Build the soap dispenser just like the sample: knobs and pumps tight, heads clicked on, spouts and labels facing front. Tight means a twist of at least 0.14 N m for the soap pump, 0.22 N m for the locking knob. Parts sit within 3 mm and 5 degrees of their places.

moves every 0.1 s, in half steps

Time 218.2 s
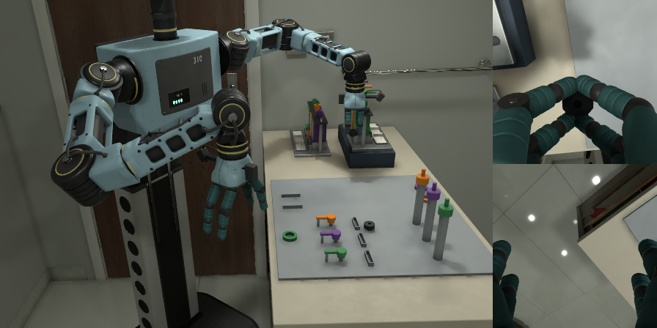C525 R490620441500600500563500578112t519434631i519566631m481566631r481434631e420594440 L580635594502600500486500401000t520507629i519496629m481497629r481504628e528566649

L434464564499452502500
L451476569499452504500
L465486572500452504500
L476490577501454503500
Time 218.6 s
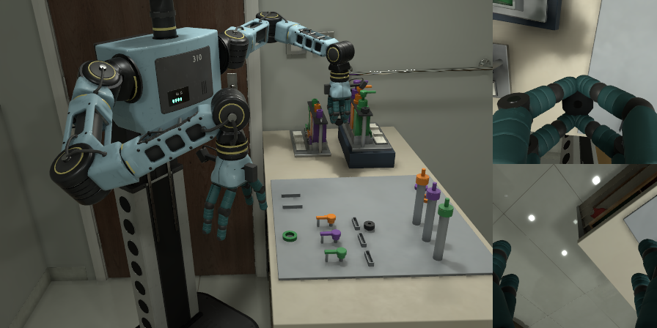C525 R490620441500600500563500578112t519434631i519566631m481566631r481434631e419593440 L571630605502600500514499401000t520507629i519496629m481497629r481504628e515561657

L482492579501454503500
L482494577500454500500
L481494574500452500500
L484496573500452500500
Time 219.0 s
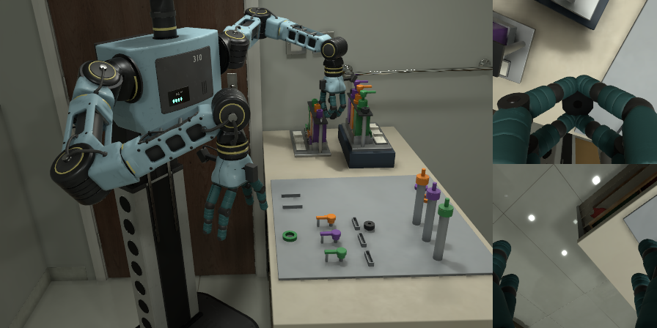C525 R490620441500600500563500578112t519434631i519566631m481566631r481434631e419593440 L568630618501600500540499408000t520507629i519496629m481497629r481504628e506558660

L485496571502454501500
L486502572502454501500
L486508572502454501500
L488512573500454500500
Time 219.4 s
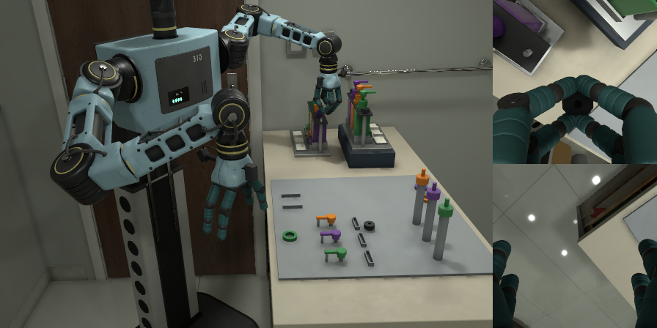C525 R490620441500600500563500578112t519434631i519566631m481566631r481434631e419593440 L566630631501600501564500423000t520507629i519496629m481497629r481505628e499556661

L486516572500454500500
L489518565500458500500e477502504
L489516556500464500500
L492512542500472500500
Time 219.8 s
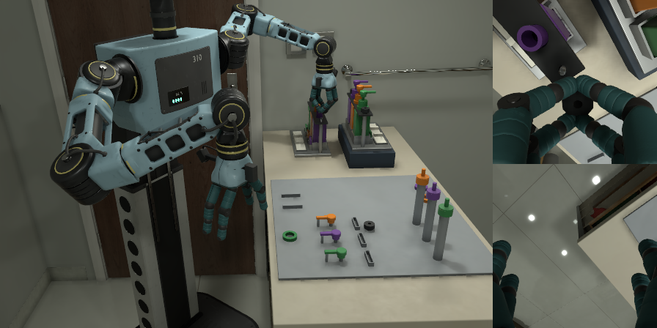C525 R490620441500600500563500578112t519434631i519566631m481566631r481434631e419593440 L565633642500600500581500441000t520507629i519496629m481497629r481505628e495555662

L492510531503480499500
L493506519503488499500
hold
hold
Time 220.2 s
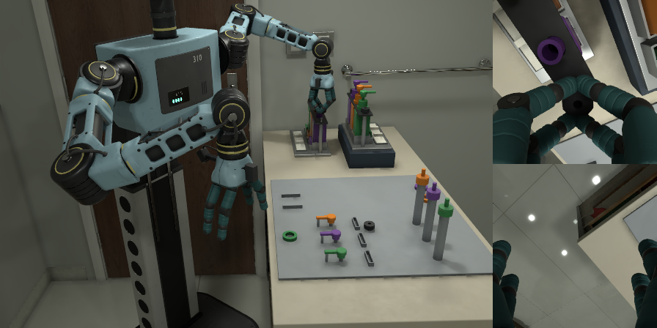C525 R490620441500600500563500578112t519434631i519566631m481566631r481434631e420593440 L564635646500600501586500449000t520507629i519496629m481498629r481505628e493555662

hold
hold
L498504499
L496510500
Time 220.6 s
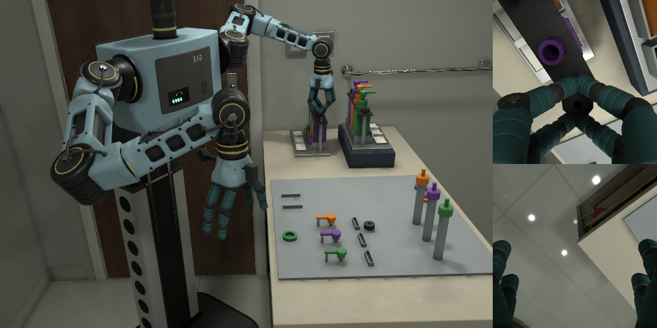C525 R490620441500600500563500578112t519434631i519566631m481566631r481434631e420593440 L564635646500600501586500449000t520506629i519496629m481498629r481505628e493555662

L496516500
L496516500
L497514501
L497512501
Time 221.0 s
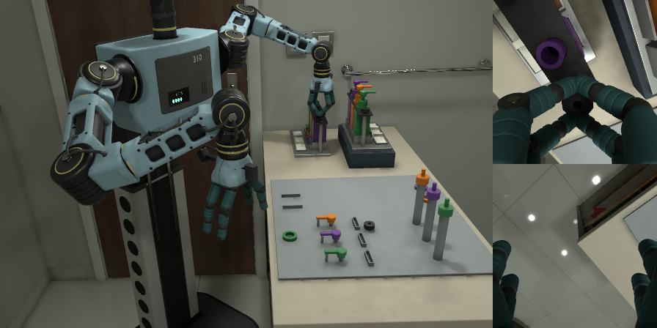C525 R490620441500600500563500578112t519434631i519566631m481566631r481434631e420593440 L564638646500600501586500449000t520506629i519496629m481498629r481505628e494555662

hold
hold
hold
hold
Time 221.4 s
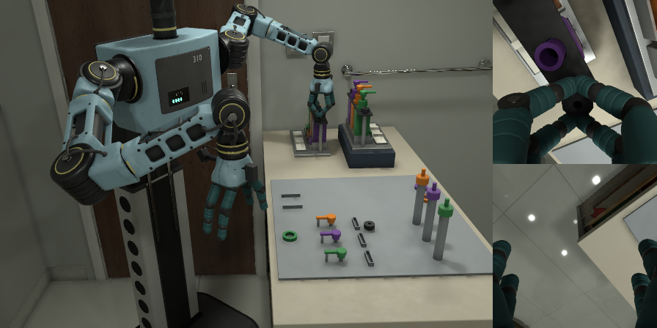C525 R490620441500600500563500578112t519434631i519566631m481566631r481434631e420593440 L564639646501600501586500449000t520505629i519496629m481498629r481505628e494555662

hold
L496500500
L496502500
L496504500
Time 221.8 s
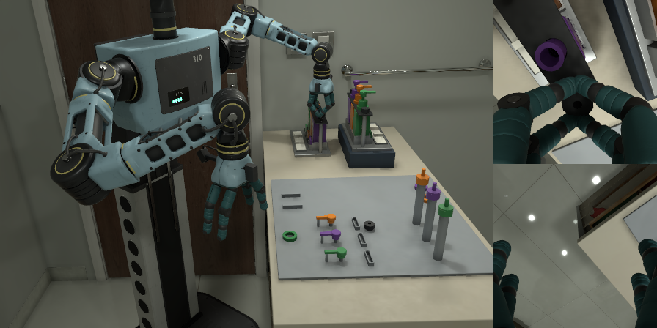C525 R490620441500600500563500578112t519434631i519566631m481566631r481434631e420593440 L564639646501600501586500449000t520505628i519496629m481498628r481505629e494555662

hold
hold
L497500501
L498502499
hold
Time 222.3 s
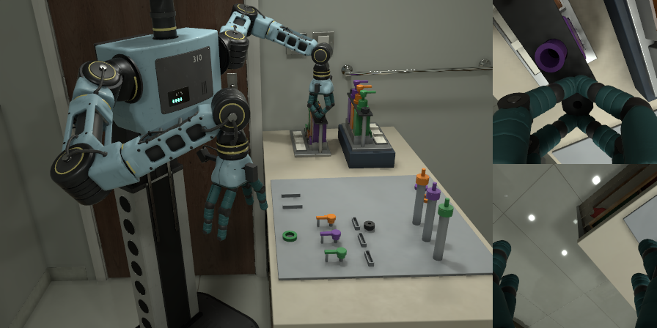C525 R490620441500600500563500578112t519434631i519566631m481566631r481434631e420593440 L564640646501600501586500449000t520505628i519496629m481498628r481506629e494556662

L498502499
hold
L497502501
L498502499
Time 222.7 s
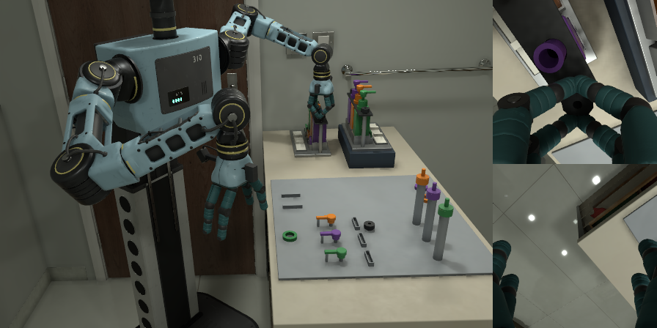C525 R490620441500600500563500578112t519434631i519566631m481566631r481434631e420593440 L564640646500600501586500449000t520505628i519496629m481499628r481506629e495556662

L498502499
L498502499
L497502501
L497502501
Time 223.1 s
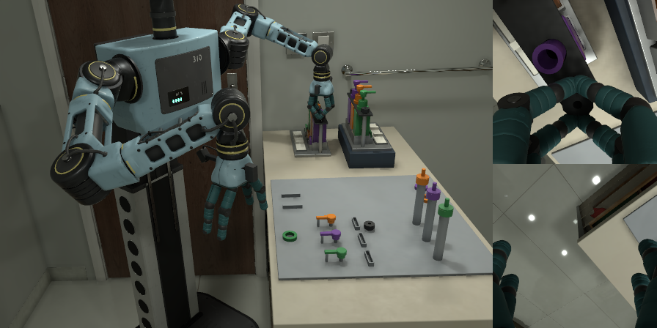C525 R490620441500600500563500578112t519434631i519566631m481566631r481434631e420593440 L564641646500600501586500449000t520504628i519496629m481499628r481506629e495556662

L497504501
hold
L497504501
hold
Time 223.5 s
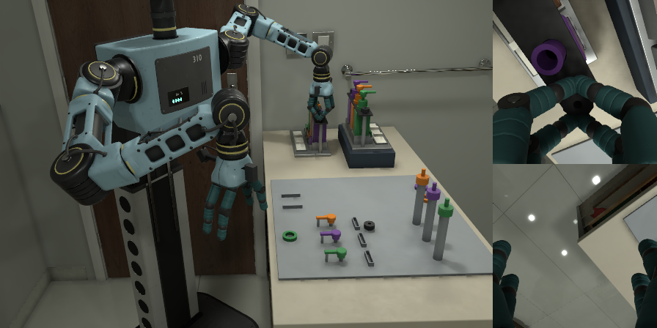C525 R490620441500600500563500578112t519434631i519566631m481566631r481434631e420593440 L564642646501600501586500449000t520504628i519496628m481499628r481506629e495556662

L497498501
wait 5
L499498502
hold
L501500503
L502502501
L504502501500506500500
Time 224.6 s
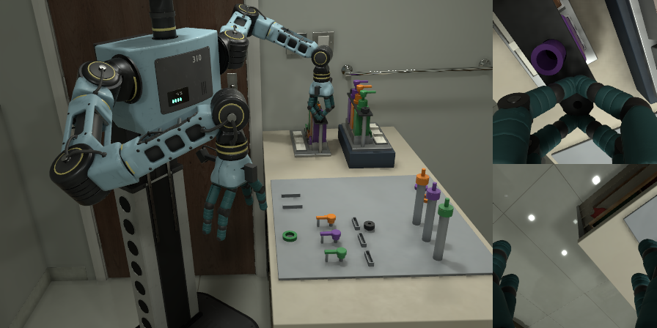C525 R490620441500600500563500578112t519434631i519566631m481566631r481434631e420593440 L564642646500600501586500449000t520504628i519496628m481499628r481506629e495556662

L504502501500524500500
L504504501500546500500
L504502501500572500500
L502502501500594500500
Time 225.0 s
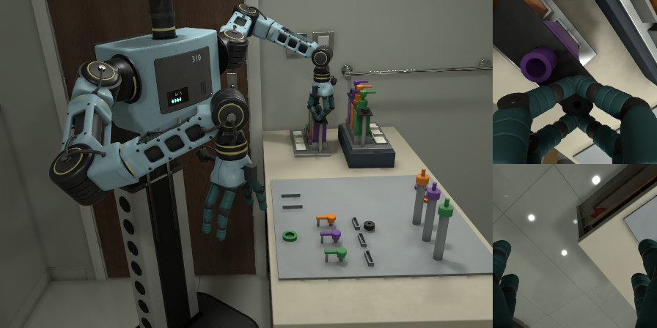C525 R490620441500600500563500578112t519434631i519566631m481566631r481434631e420593440 L564642646500600501573500432000t520503628i519496629m481499628r481506629e496556662

L502502501500616500500
L502502501500632500500
L502500501499640502500
L500500500499644502500
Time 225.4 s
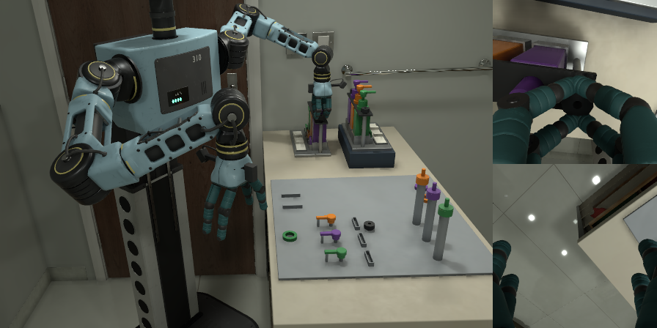C525 R490620441500600500563500578112t519434631i519566631m481566631r481434631e420593440 L564642647501600501511501401000t520503628i519496628m481499628r481506629e496556662

L501500498500644500500
L499502497500644500500
L499500497500642500500
L496500499502642501500
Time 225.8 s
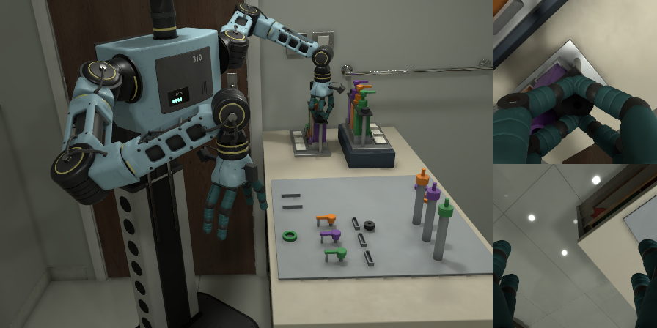C525 R490620441500600500563500578112t519434631i519566631m481566631r481434631e420593440 L565642647501600501433501425000t520503628i519496628m481499628r481506629e496555662

L496500499501642503500
L496500499501644503500
L496500500499644502500
L494500500499642502500
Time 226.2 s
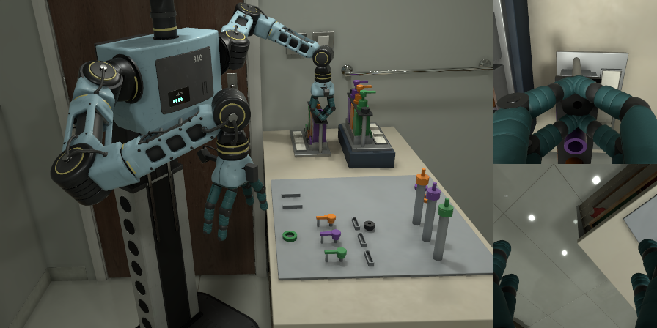C525 R490620441500600500563500578112t519434631i519566631m481566631r481434631e419593440 L565642646500600500400500510000t520503628i519496629m481500628r481506629e496555662

L493500501500642500500
L495500502502642501500
L495500502502642501500
L494500504502642501500
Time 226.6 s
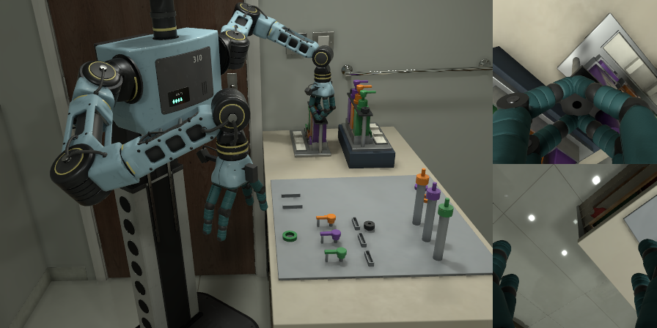C525 R490620441500600500563500578112t519434631i519566631m481566631r481434631e419593440 L565642645501600500440500580000t520503627i519495629m481499628r481506629e496555662

L494500504502642501500
L496500505502642501500
L496500505502642501500
L496500505502642501500
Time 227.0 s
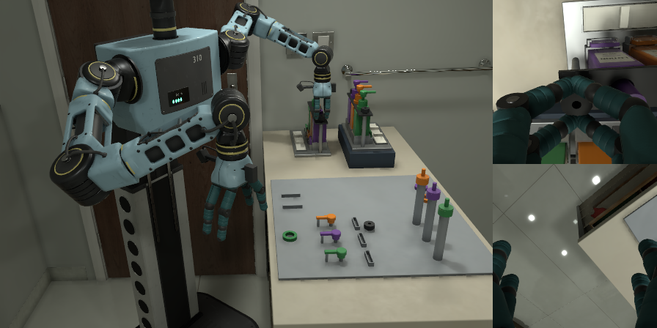C525 R490620441500600500563500578112t519434631i519566631m481566631r481434631e419593440 L564642645500600500508500600000t520502627i519495629m481499628r481506629e496555662

L498500506502642501500
L498502506502634501500
L498502506502610501500
L500502506500580500500
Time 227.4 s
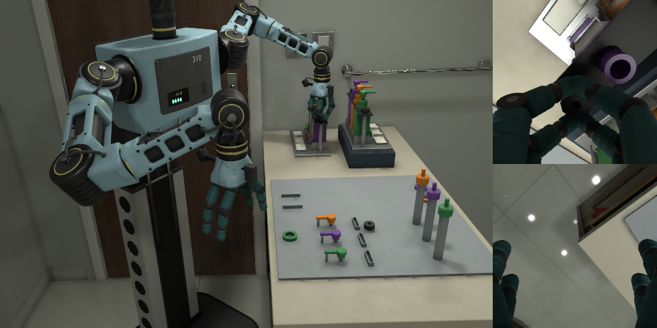C525 R490620441500600500563500578112t519434631i519566631m481566631r481434631e419593440 L564642645500600501576499565000t520502627i519495629m481499628r481506629e496555662

L500502506500546500500
hold
hold
hold
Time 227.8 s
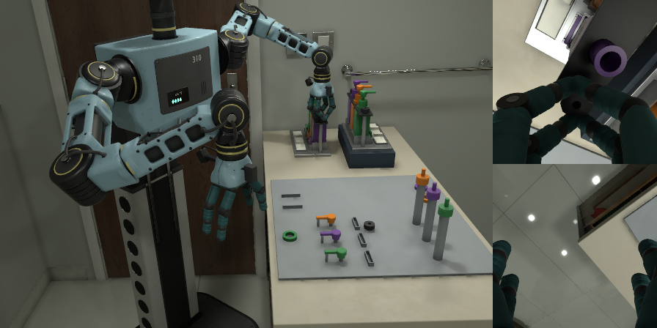C525 R490620441500600500563500578112t519434631i519566631m481566631r481434631e419593440 L564642646500600500588499548000t520502627i519495629m481499628r481505629e496555662

hold
L499500502500500500500i500512495m500507496
Lt499502501i500505498m500501499r500496498
Lt499509503i500495501m500491502r500505501
Lt499513504i500489502m500486503r500510502
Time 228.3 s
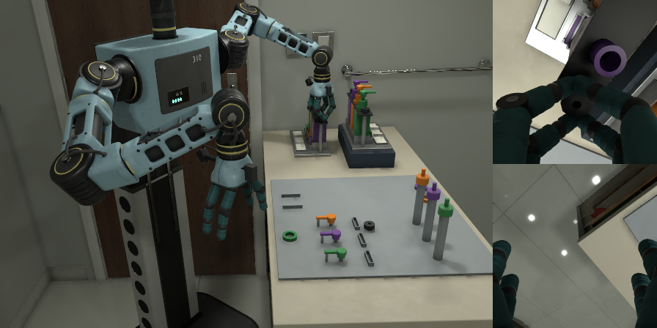C525 R490620441500600500563500578112t519434631i519566631m481566631r481434631e420593440 L564642646500600500588500548000t520504628i519495629m481498628r481506629e496555662

Lt499513503i500488502m500485503r500510502
Lt499511503i500488503m500484504r500511503
Lt499504501i500489503m500484504r500506502
L494500500t499500500i500491502m500486503r500501500
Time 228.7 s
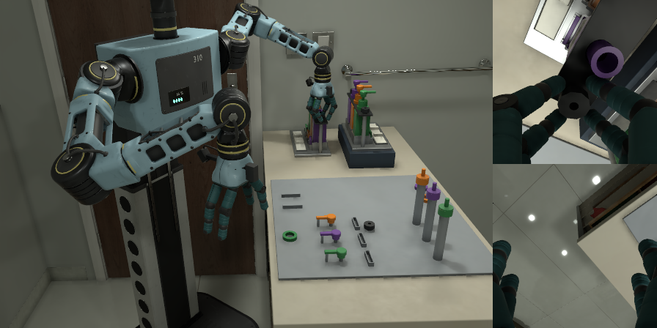C525 R491620442500600500563500578112t519434631i519566631m481566631r481434631e420593440 L564642646500600500588500548018t519517632i519484631m481484631r481517631e496555662

L496496500i500498501m500496501
L497492501500498500500i500502499m500503499
L499488504i500504499m500505499r500499500
L499482504
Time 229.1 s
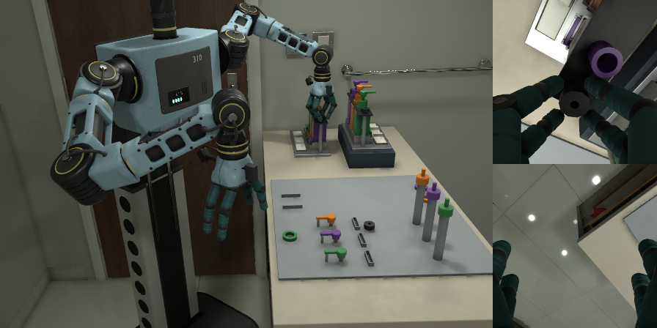C525 R490620441500600500563500578112t519434631i519566631m481566631r481434631e420593440 L564641646500600500587500549017t519516631i519483631m481482631r481516631e496555662

L499482504500494500500m500503500
L499486502500476500500
L498492499500454500500m500501500
L498496499500428500500
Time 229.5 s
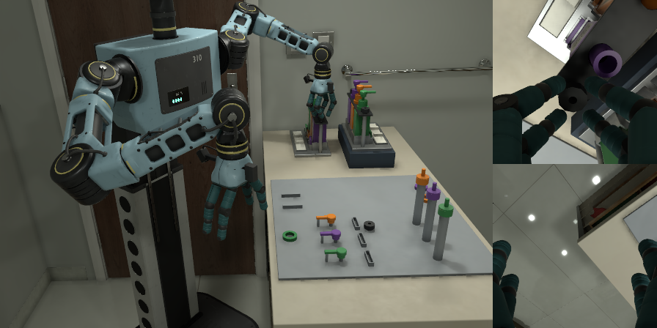C525 R490620441500600500563500578112t519434631i519566631m481566631r481434631e420593440 L564639646500600500578500562016t519516631i519484631m481484631r481516631e496554662

L498498499500406500500
L497500501500384500500e503496499
L497498501500370500500e503498499
L497498501500362500500
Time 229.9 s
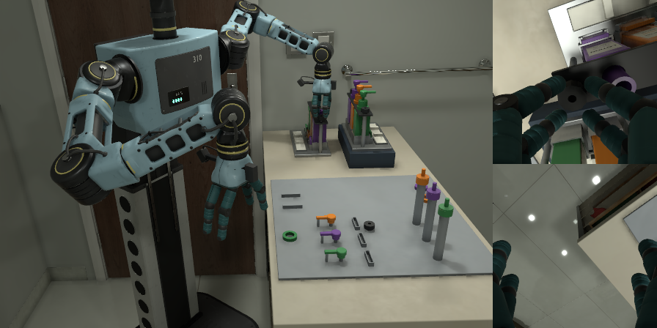C525 R490620441500600500563500578112t519434631i519566631m481566631r481434631e420593440 L564639646500600500522500597016t519516631i519484631m481484631r481516631e496553661

L498498499500360500500
L496500499500358500500
L498500499500358500500
L496498500500358500500e503494499
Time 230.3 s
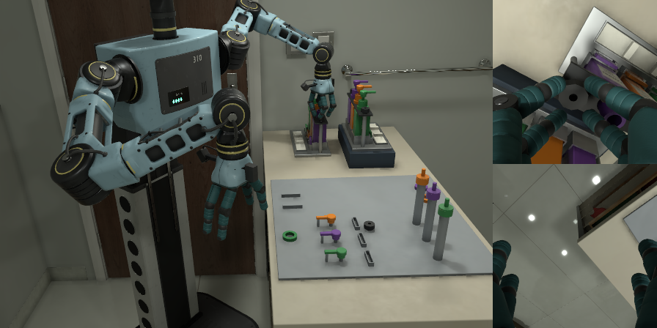C525 R490620441500600500563500578112t519434631i519566631m481566631r481434631e420594440 L565639646499600500443499582016t519516631i519484631m481484631r481516631e497551661

L497498501500358500500
L497498501500358500500
L498500499498358499500
L498498499501358498500
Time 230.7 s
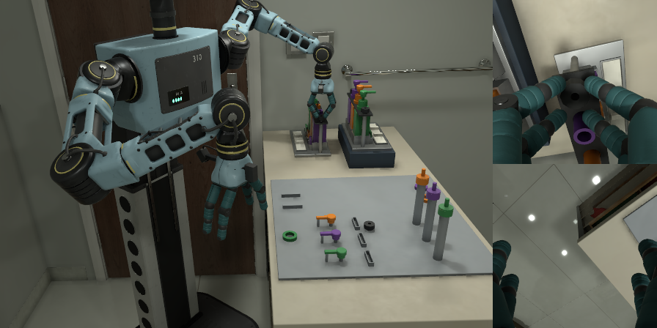C525 R490620441500600500563500578112t519434631i519566631m481566631r481434631e419593440 L565639647499600499401499514016t519516631i519484631m481484631r481516631e498550660

L498498499501358498500
L496498499500358500500e501490496
L496498499498358499500e501492496
L496498500498358499500e501492496
